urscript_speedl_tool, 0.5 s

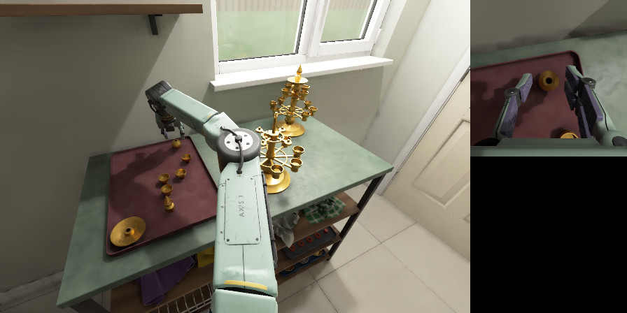R -262 445 720, -11 88 46, 97 -1 25, 52. Base. Camera 521, 0 62 79, 100 0 0

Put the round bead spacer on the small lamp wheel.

speedl(in_tool([-0.018, 0.001, 0.034, 0.00, 0.00, 0.00]), a=5)
rq_move(144)
set_base([0.000, 0.000, 0.000])
